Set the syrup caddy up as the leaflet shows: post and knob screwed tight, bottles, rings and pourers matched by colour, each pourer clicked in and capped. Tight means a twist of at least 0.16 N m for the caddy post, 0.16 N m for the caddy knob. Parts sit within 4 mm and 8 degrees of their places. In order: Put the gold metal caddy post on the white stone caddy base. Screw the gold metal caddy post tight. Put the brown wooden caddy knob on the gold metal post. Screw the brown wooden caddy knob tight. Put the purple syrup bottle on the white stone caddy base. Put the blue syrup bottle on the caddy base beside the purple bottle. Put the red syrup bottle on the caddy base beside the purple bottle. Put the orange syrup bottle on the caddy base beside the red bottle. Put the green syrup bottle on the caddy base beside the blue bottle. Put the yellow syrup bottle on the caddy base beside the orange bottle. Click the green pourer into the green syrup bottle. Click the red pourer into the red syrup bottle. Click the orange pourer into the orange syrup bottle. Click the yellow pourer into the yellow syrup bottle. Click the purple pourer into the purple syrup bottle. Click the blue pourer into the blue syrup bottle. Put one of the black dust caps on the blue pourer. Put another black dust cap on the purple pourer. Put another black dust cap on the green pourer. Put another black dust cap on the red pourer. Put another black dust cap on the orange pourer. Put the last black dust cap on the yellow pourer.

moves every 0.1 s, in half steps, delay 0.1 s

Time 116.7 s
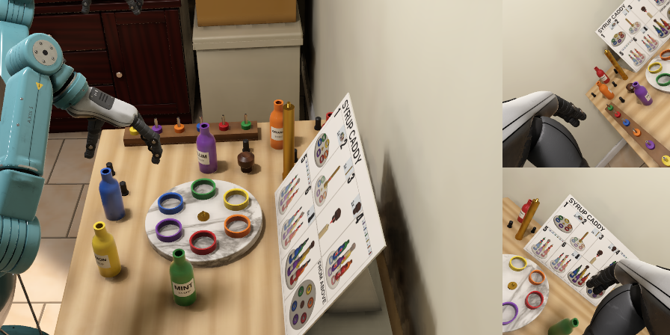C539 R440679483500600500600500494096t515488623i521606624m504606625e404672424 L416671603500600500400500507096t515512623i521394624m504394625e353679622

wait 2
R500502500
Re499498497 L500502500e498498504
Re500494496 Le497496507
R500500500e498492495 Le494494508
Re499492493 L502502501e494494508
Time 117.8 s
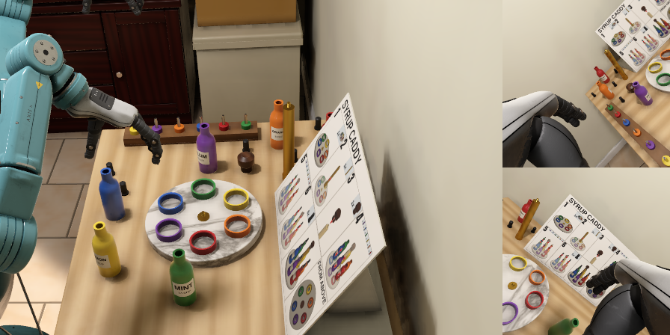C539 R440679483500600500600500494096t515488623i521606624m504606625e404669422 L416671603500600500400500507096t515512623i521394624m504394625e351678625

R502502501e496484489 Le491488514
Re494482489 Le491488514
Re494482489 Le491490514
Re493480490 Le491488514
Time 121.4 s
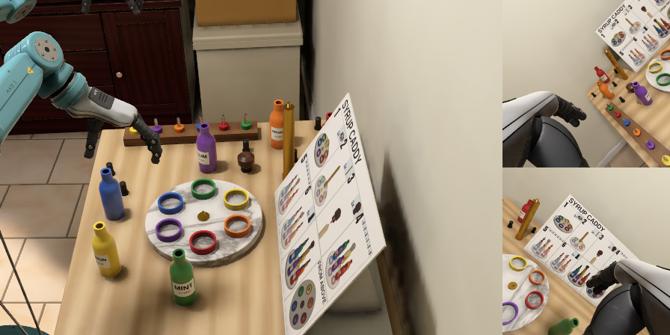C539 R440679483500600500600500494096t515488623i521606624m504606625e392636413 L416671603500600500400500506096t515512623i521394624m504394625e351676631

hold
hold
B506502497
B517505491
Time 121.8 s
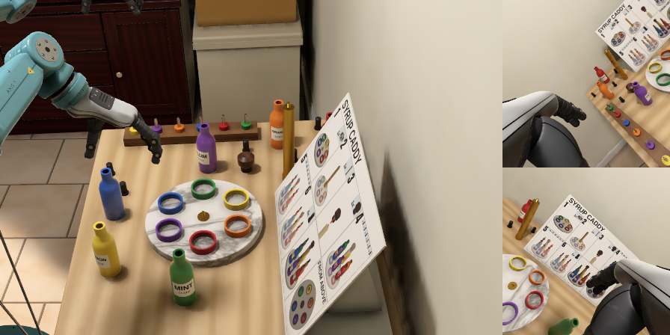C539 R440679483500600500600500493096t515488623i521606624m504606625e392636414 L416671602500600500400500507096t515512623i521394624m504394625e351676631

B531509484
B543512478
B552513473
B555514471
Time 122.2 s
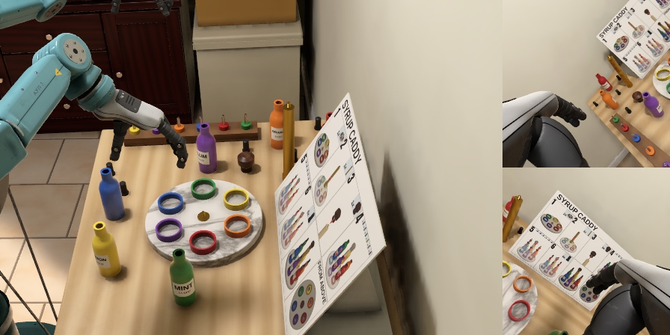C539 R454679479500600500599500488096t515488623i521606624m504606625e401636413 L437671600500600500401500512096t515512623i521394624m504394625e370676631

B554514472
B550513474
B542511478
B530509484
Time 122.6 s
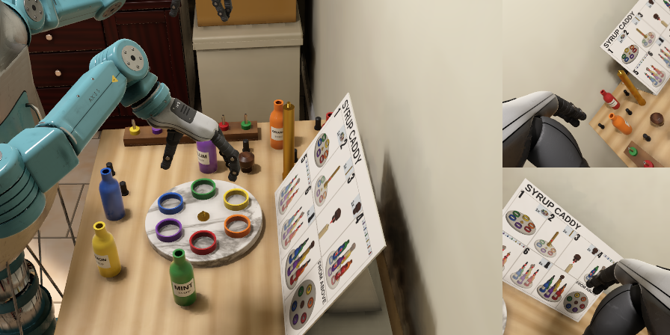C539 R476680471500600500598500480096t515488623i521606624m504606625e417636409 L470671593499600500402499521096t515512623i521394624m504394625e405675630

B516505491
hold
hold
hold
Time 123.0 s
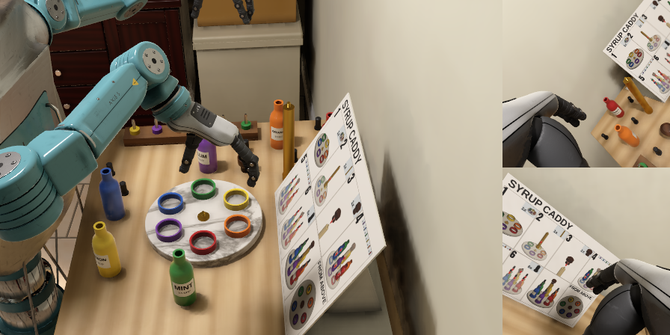C539 R481679468500600500597500477096t515488623i521606624m504606625e423636408 L478671591499600500403499523096t515512623i521394624m504394625e419675629

hold
hold
hold
hold
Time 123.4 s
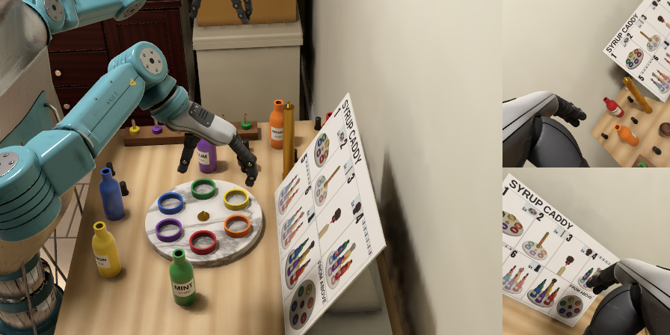C539 R481679468500600500597500477096t515488623i521606624m504606625e423636408 L477671591499600500403500523096t515512623i521394624m504394625e418676629

R500500500500498500500 L503502495500498500500
R499502497500496500500 L510506489500494500500t500498501i500502501m500502500e493482510
R498504495500490500500 L516508479500490500500t500495501i500503501e487460518
R497506492500486500500 L522512471500486500500t500498501i500502501e488440521
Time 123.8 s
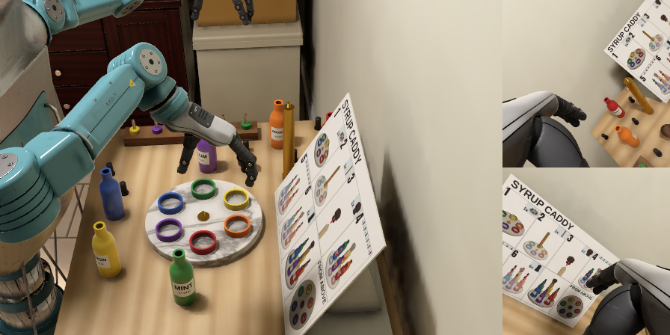C539 R481680468500600500598500479096t515488623i521606624m504606625e423636408 L479672589499600500402499520096t515511623i521395625m504395625e417674630

R496508489500484500500 L528516464500482500500t500495501i500503501m500501500
R496508489500482500500 L531520461498480499500t500488502i500508502m500504500e522468495
R496508489500478500500 L535520457498476499500t500495500i500502500
R495512487500472500500 L547528442498472499500i500502499m500505500
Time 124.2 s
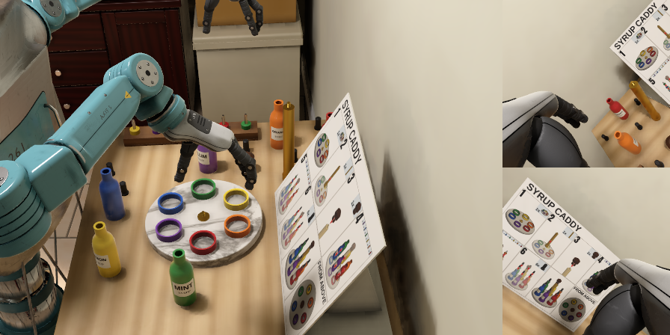C539 R480681466500600500600500492096t515488623i521606624m504606625e420638404 L484676581499600500400499507087t515502625i521402626m504398625e418663632

R493516481500468500500 L556534431500468500500t500500499i500501499m500505500e594542431
R494514480502466501500 L559534426501464498500t500497500i500503500m500505500e587518430
R494512480502466501500 L558534428501464498500t500495500i500505500m500508500e575498433
R492512483500466500500 L559536430501464498500t500495500m500505500e569494431
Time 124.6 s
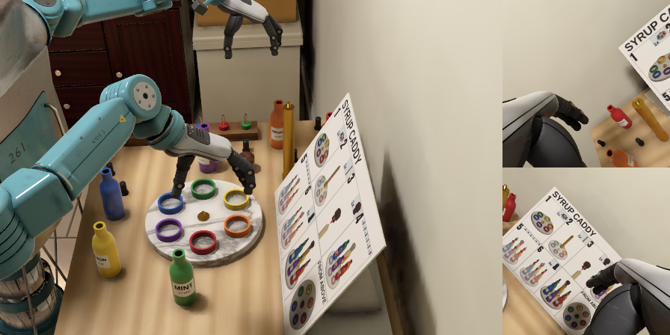C539 R479684463500600500599500516096t515488623i521606624m504606625e416641397 L496683567499600499402499482082t515500624i521404626m504404625e436670619

R492512483500466500500 L558534432501466498500t500495500i500507500m500508500e562496427
R492516483500466500500 L551532438501470498500t500495500i500504500m500505500e554496430
R491514481500466500500 L543526445500474500500t500495500i500504500m500505500e542492438
R491514482500466500500 L534522456500478500500t500496500i500504500m500505500
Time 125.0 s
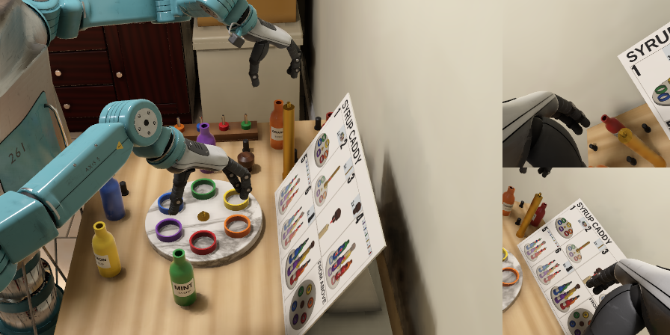C539 R477687459500600499592500540096t515488623i521606624m504606625e411645391 L508690553499600500409499459068t516494624i521411626m504412625e450669603

R492514483502466501500 L524516467499484497500t500496500i500504500m500505500
R492516483502464501500 L515512478501490498500t500496500i500504500m500504500
R492516483500464500500 L509508486500494500500t500499500i500501500m500501500
R492514483500466500500 Lt500492500i500505500m500503500
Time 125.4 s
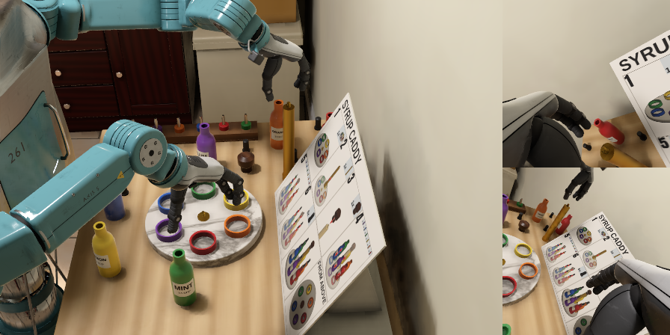C539 R475690456500600500578500562096t515488623i521606624m504606625e407649387 L512693546500600500414500449058t516490624i521415626m504417625e455669594

R491514482500466500500 Lt500499500i500503500m500501500
R493514481500466500500 Lt500494500i500504500m500503500
R493516481500468500500 Lt500503500i500499500m500499500
R494514484500470500500 Li500499500
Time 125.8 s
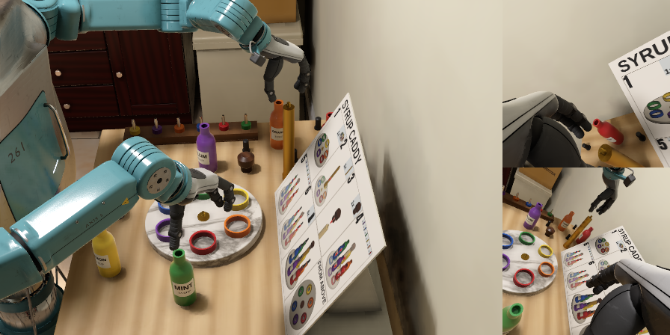C539 R473693452500600500560499580096t515488623i521606624m504606625e405653386 L513693546500600500414500449051t516485625i521419626m504419625e455669593

R495510487498474499500e500504500 Li500499500
R496508489500480500500
R497506492499486502500
R498504495499490502500
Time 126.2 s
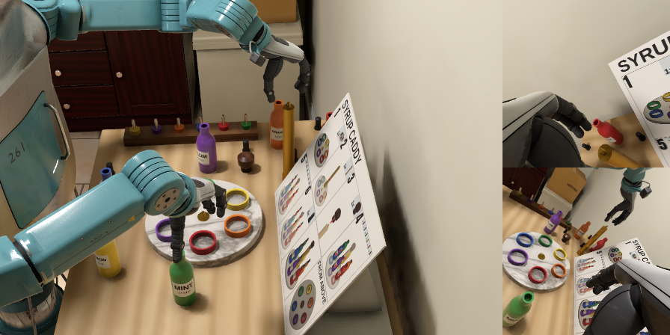C539 R472695449500600501546499589096t515488623i521606624m504606625e405654386 L513693546500600500414500449056t515488625i521418626m504418625e455669593

R499502497500494500500
hold
hold
L502506501t500499500i500501500m500501500
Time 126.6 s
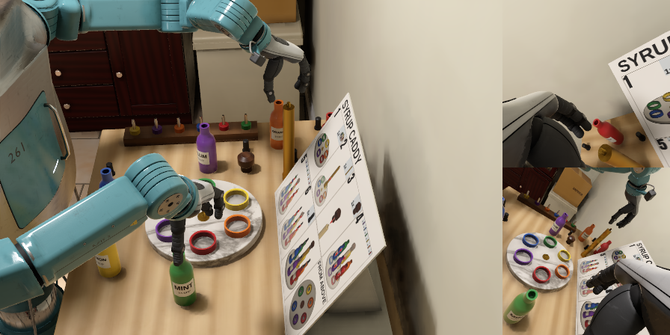C539 R472696449500600500542499591096t515488623i521606624m504606625e405655386 L513693546500600500414500449056t515489625i521418626m504418625e455669593

L504516502t500497500i500502500m500503500
L505528504t500496500m500501500
L505536504t500488499i500507499m500503499
L503540503t500496500i500504500m500504500
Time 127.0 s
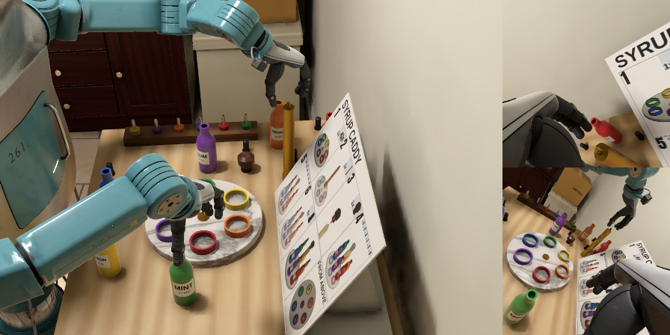C539 R472696449500600500542500591096t515488623i521606624m504606625e405655386 L513697546500600500414499449051t516486625i521419626m504419625e455671593

L502540501t500492499i500506500m500504500
L502538501t500501500i500501500m500501500
L502534501t500499500i500504500m500505500e496508505
L500528500t500497500i500504500m500502500
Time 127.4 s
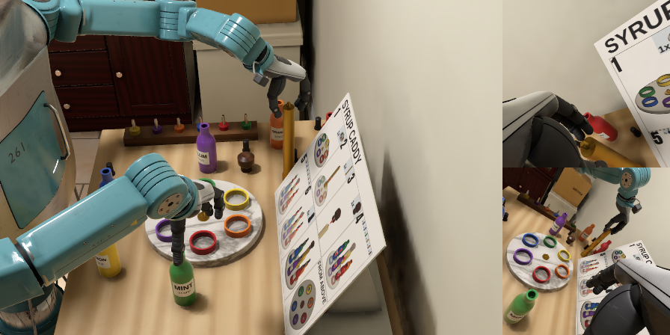C539 R472696449500600500542500591096t515488623i521606624m504606625e405655386 L514705547500600500414499449040t516479624i521425625m504423625e453674594

L500518500t501488498i500509499m500504499
L498510499t499500500i500501500m500502500
Li500498500
Lt499506501
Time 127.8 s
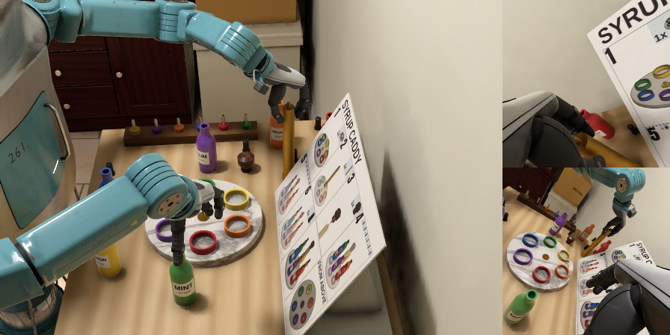C539 R472696449500600500542500591096t515488623i521606624m504606625e405655386 L514709547500600500414500449030t516474623i521431625m504427625e453676594

hold
hold
Lt500497500i500504500m500504500
Lt501492499m500502500
Lt500498500i500501500
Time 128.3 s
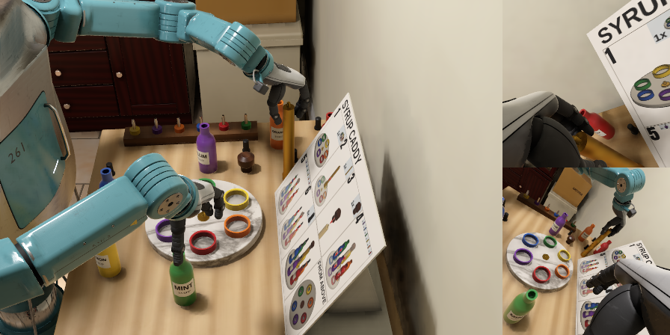C539 R472696449500600500542500591096t515488623i521606624m504606625e405655386 L514709547500600500414500449033t515477624i521429625m504429625e453676595

Lt500496500i500503500m500501500
Lt501487497i500509498m500505499
Lt500499500i500502500m500501500
Lt500492498i500505499m500503499
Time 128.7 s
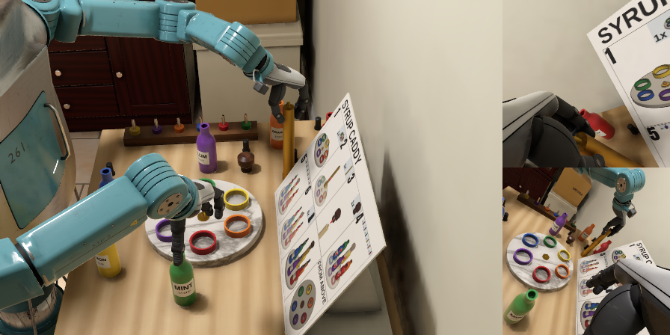C539 R472696449500600500542500591096t515488623i521606624m504606625e405655386 L514709547500600500414499449020t516469623i521434625m504433625e453676595

Lt501486496i500510497m500505499
Lt503475490i499517494m500509497
Lt504470487i499521492m500510497
Lt503472488i499521492m500510496
Lt502480493i499517495m500508498
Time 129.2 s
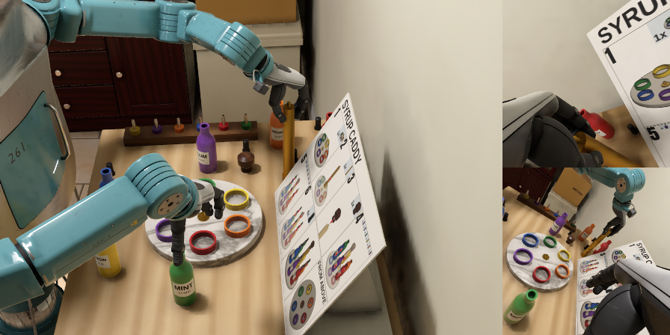C539 R472696449500600500542500591096t515488623i521606624m504606625e405655386 L514709547500600500414500449016t516466623i521435624m504435624e453676595

Li499516495
Lt502479492
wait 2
L500494500
L500486500
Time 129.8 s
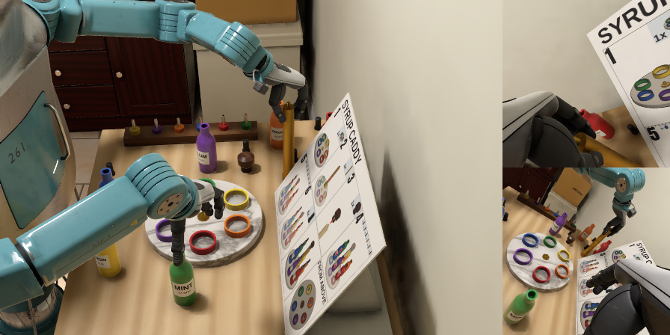C539 R472696449500600500542500591096t515488623i521606624m504606625e405655386 L514709547500600500414500449017t515467623i521436625m504435625e453676595

L501470498t503477491i499517494m501507497
L499456497t503473489i499519493m501509496
L485446495500494500500t504470486i499521491m501510495
L469446490500488500500t504468485i499522491m500511495e510472493
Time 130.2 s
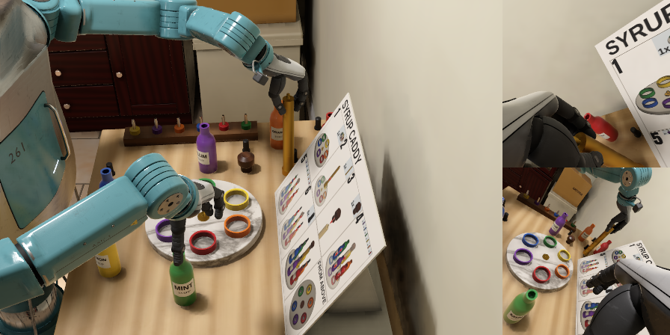C539 R472696449500600500542500591096t515488623i521606624m504606625e405655386 L513702546500600500414499449016t515467623i521436625m504435625e453674594

L447462477500480500500t504467484i499524490m500513495e512448497
R500500500 L430478470500474500500e515414500
L426492466500470500500e517398492
L430496465499468502500t505469485i494517492m502515493e515404476
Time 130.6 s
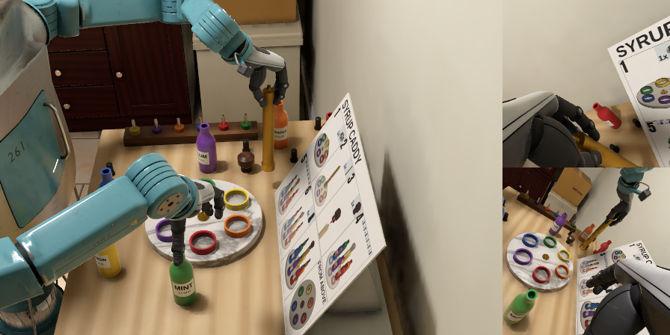C539 R472696449500600500542500591096t515488623i521606624m504606625e405655386 L501695541501600499423500436011t514465622i526443623m503434625e456663593

L437500460501468503500t506469485i494515493m502520491e516420457
L441500457501470503500e515432449
L446500455499470502500t509470486i496516493m503523490e513446444
L451500453499470502500e510456441
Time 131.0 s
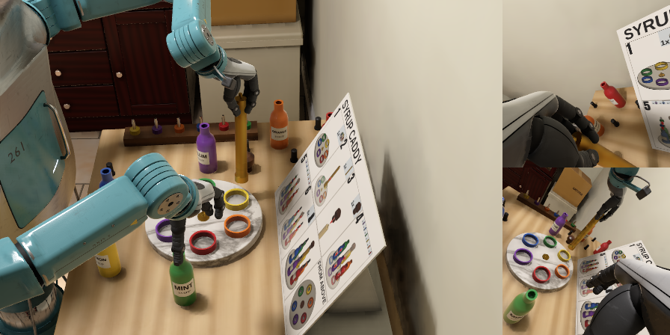C539 R472696449500600500542500591096t515488623i521606624m504606625e405655386 L488695533500600500439500421010t512462622i524444623m501432626e459645586

L451500449499472502500e509466434
L449502448500472500500t503475487i500514494m501513496e506470430
L451504449502472501500t504476487i501517492e502470433
Re500500500 L452500451499474502500t500508504i503494503m500492506e495462434
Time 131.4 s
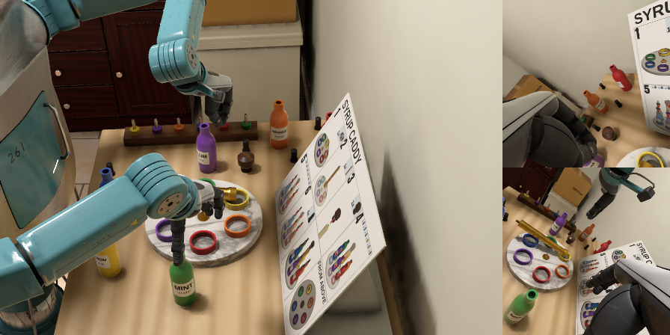C539 R472695449500600500542500591096t515488623i521606624m504606625e405655386 L478695523501600500457500409000t515454620i519446623m504449620e461638572

L455500455499476502500t500505504i502498503m500497505e493468439
L461500460499478502500t500503504e489468442
L472510470499484502500t500499502i500503501m500503501e485462451
L484516482500490500500i500506500m500504500e479452459
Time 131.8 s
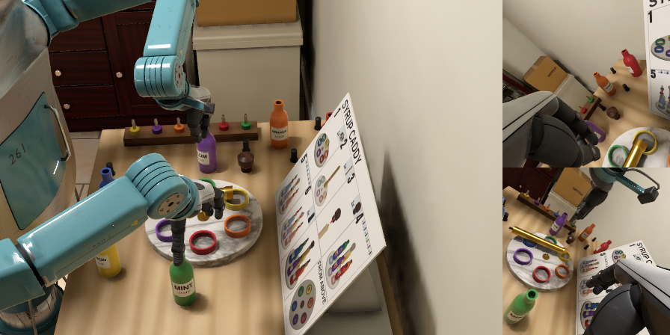C539 R472696449500600500542500591096t515488623i521606624m504606625e405656386 L469696514500600500474500404000t515459624i521444626m504446625e459631559

L493518492t501491497i500507498m500503499e484464473
L498516499t503476489i499516493m500508496
Lt504467483i498521489m501511494e497494497
Lt506465479i497524486m501512493
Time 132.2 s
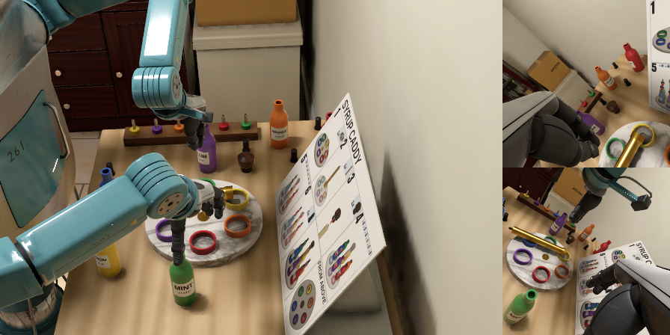C539 R472696448500600500542500591096t515488623i521606624m504606625e405655386 L468699512500600500477500403000t514454623i522448625m504450624e456624553

Lt506467480i497523487m501511494
L500500500
Lt505469481
Lt505469481
L500500500500502500500
L500502500500506500500t504475486i497520490m498509495
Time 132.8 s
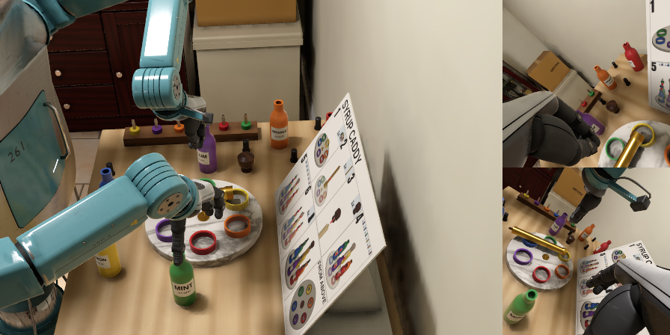C539 R472696449500600500542500591096t515488623i521606624m504606625e405655386 L468700512500600500476500403000t515451623i522448625m506450624e456623553

L500502500500512500500t505471483i497522488m498510494
L500502500500516500500t505474485i497520489m499509495
L499504502500520500500t504489494i498511495m501503498
L499506502500526500500t502507501i499499500m501496501
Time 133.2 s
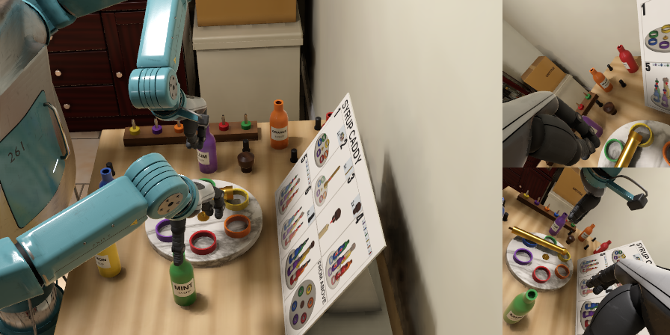C539 R472696449500600500542500591096t515488623i521606624m504606625e405655386 L468700512500600500469500405000t513450622i522449625m502452623e456623553

L499506502500530500500t502514503i499495501m502491502
L499506502500532500500
L499506502500532500500t501510502i500496500m501493501
L499506502500532500500t500506500i500496499m500496500
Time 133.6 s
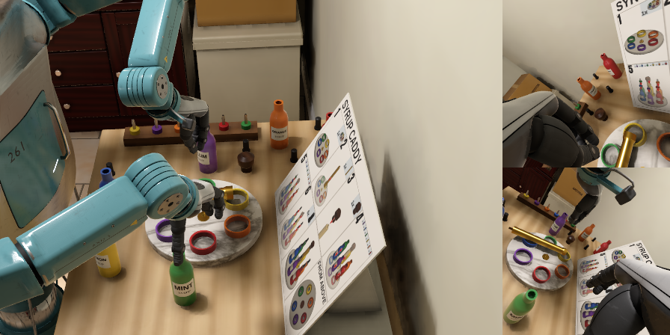C539 R472696449500600500542500591096t515488623i521606624m504606625e405655386 L467701512500600500450500414001t515460624i521444626m504444625e456623555

L500508500500532500500i500497500m500497500
L500508500500532500500t500504500i500496500m500497500
L499508502500532500500e497492516
L499506502500534500500t500503500i500497500m500497500
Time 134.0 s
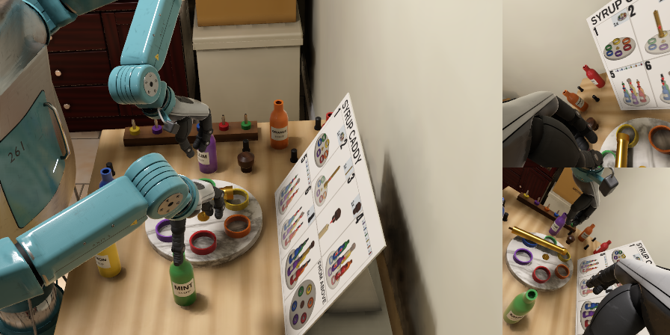C539 R472696449500600500542500591096t515488623i521606624m504606625e405655386 L467703513500600500431500428011t515466624i521440625m504440625e456622558

L499506502500534500500m500498500
L499506502500532500500t500502500i500498500m500497500
L499506502500532500500t500502500
L499506502499532502500t500503500i500498500m500498500
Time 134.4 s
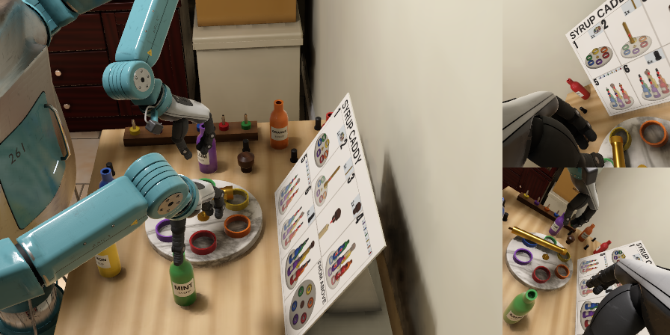C539 R472696449500600500542500591096t515488623i521606624m504606625e405655386 L466704513500600500415500447017t515469624i521437625m504437625e456621562

L499508502499532502500i500498500
L499508502498532499500t500503500i500497500m500498500
L497506501498532499500m500498500e497496525
L497506501500534500500t500502500i500497500m500497500
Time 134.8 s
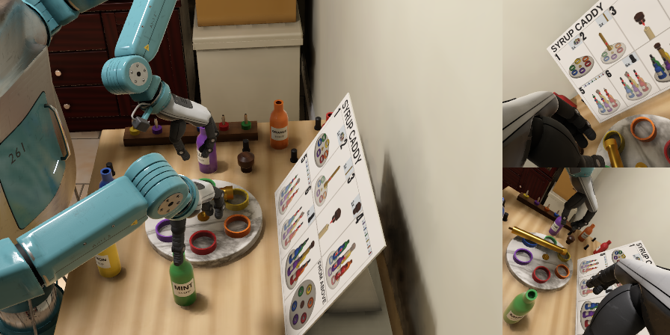C539 R472696449500600500542500591096t515488623i521606624m504606625e405655386 L466706513500600500405500469022t515472624i521435625m504435625e456622568

L499506502500534500500
L499508502500532500500t501502500i500498500m500498500
L499506502500532500500
L499506502500532500500t500503500i500498500m500498500
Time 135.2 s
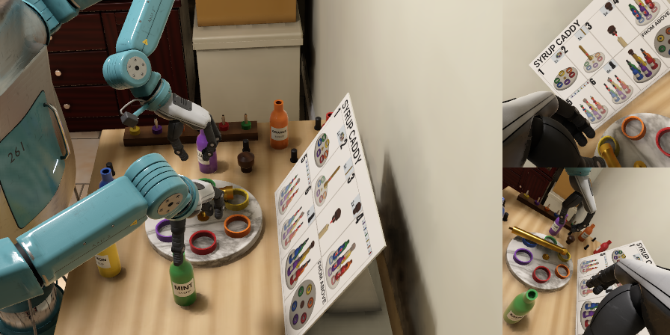C539 R472696449500600500542500591096t515488623i521606624m504606625e405655386 L466707514500600500400500493027t515474624i521432625m504432625e456622574

L498508504500532500500e495502531
L500510504500532500500t500503500i500498500m500498500
L499510506501532498500
L497510505501532498500t500502500i500498500m500498500e497526545
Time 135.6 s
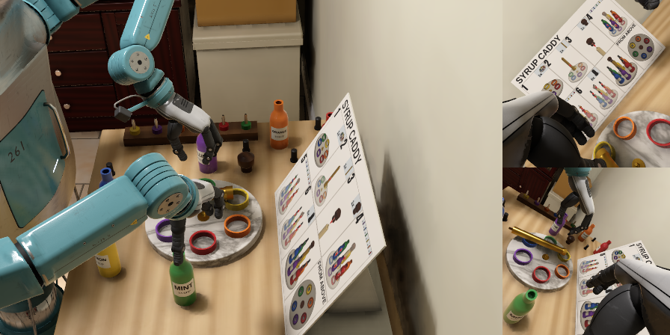C539 R472696449500600500542500591096t515488623i521606624m504606625e405655386 L465709515500600500401500517031t515477624i521430625m504430625e455623580

L497510505500532500500e498538552
L500508504500526500500
hold
hold
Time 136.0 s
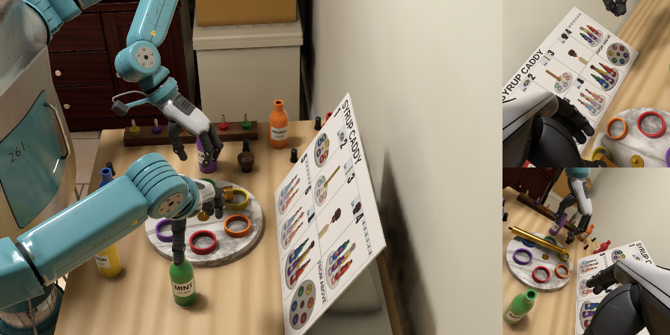C539 R472695449500600500542500591096t515488623i521606624m504606625e405655386 L465711516501600501408500538035t515478624i521428625m504428625e454628589

L500502500500500500500
hold
hold
L499504502500514500500t500501500i500499500m500499500e497520521
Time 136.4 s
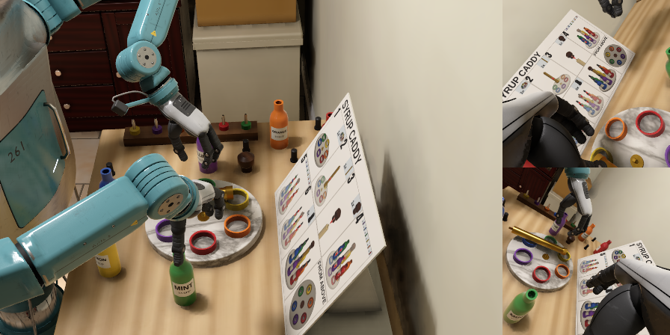C539 R472696449500600500542500591096t515488623i521606624m504606625e405655386 L465711516501600501408501540035t515478624i521428625m504428625e454628590

L498508504501526498500t500502500i500498500m500498500e494534537
L499512506501532498500
L497512505502534501500t500502500i500498500m500498500e488526536
L498512504502534501500e488530536
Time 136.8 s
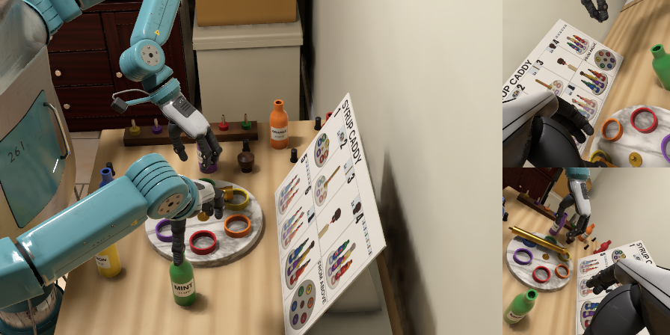C539 R472696449500600500542500591096t515488623i521606624m504606625e405655386 L465713517502600501415501553038t515480624i521426625m504427625e453633595

Re500502500 L498512504501532498500t500502500i500498500m500498500e488530536
L498510504499532497500
L497512505500532500500t500502500i500498500m500498500e487516527
L499512506500532500500e486520525
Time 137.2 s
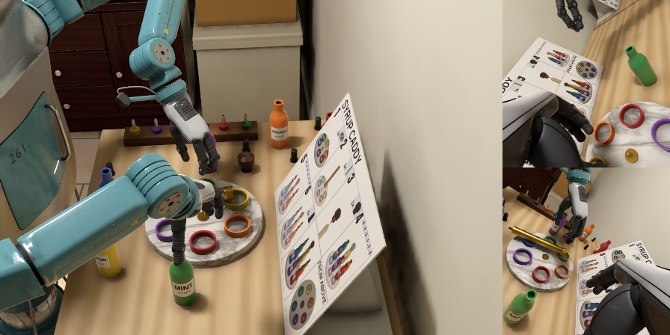C539 R472695449500600500542500591096t515488623i521606624m504606625e405655386 L464715518503600501431501572042t515481624i521424625m504425625e451638602

L499510506500532500500t501502500i500498500m500498500e487518523
L497510505501534498500i500499500
L497512505503534499500t500502500i500498500m500498500e494506508
L497512505502532501500i500499500e495508511
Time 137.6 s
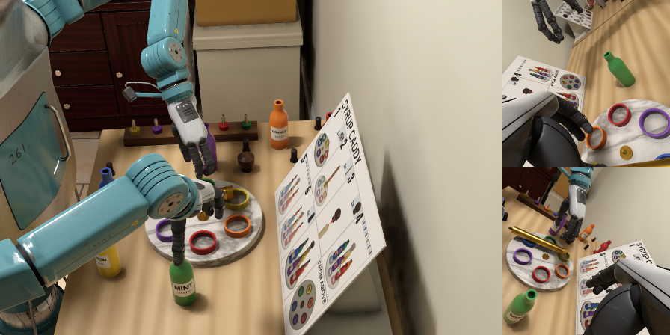C539 R472696449500600500542500591096t515488623i521606624m504606625e405656386 L464717519504600501450501587045t515483624i521423625m504423625e448641607

Re500494500 L497510505500532500500t500502500i500498500m500498500e494508508
L497510505501532498500e496508509
L498510504502532496500t500502500i500498500e499508502
L494518504503528495500m500499500e500520504
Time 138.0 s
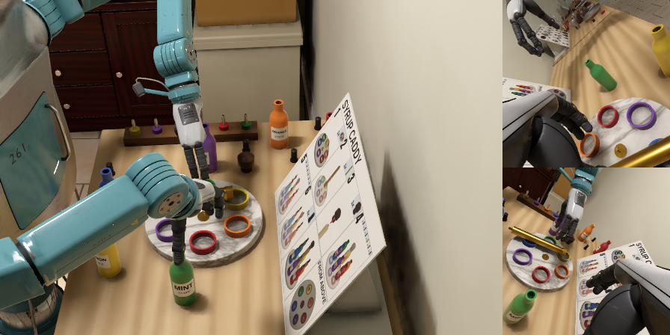C539 R472695449500600500542499591096t515488623i521606624m504606625e405655386 L464719520505600501472500596049t515485624i521421625m504421625e447642609

L493518506502524490500
L489522506502516486500e496526509
L488518503502508481500
L484518501502502481500
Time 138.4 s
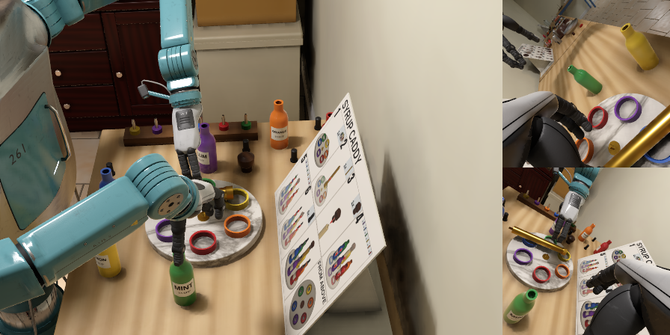C539 R472696449500600500542500591096t515488623i521606624m504606625e405655386 L463724522512599502489500599051t515486624i521420625m504420625e447647610

L485518500501500483500
L487516500501500483500
L487516500502500481500
L487516500502500481500
